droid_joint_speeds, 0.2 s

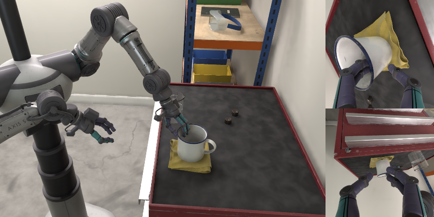R joints 94 23 101 102 -98 -57 -60, 365 69 1081, 31 66 -69, -83 54 14, 21, tips 0 -16 96, 8 16 97, -8 15 97. L joints 145 5 -10 102 6 -12 -5, 430 266 1022, 51 10 -85, -84 -17 -52, 26, tips 0 18 96, 8 -18 97, -8 -19 97. Torso joints 350. Camera 891 -208 1573, -62 54 -57, 65 76 1

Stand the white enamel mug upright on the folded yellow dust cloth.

[0.00, 0.00, 0.00, 0.00, 0.00, 0.00, 0.00, 0.75, 0.000, 0.000, 0.000, 0.000, 0.000, 0.000, 0.000, 0.000, 0.000, 0.00, 0.00, 0.00, 0.00, 0.00, 0.00, 0.00, 0.66, 0.000, 0.000, 0.000, 0.000, 0.005, -0.002, 0.000, 0.000, 0.000, 0.000]
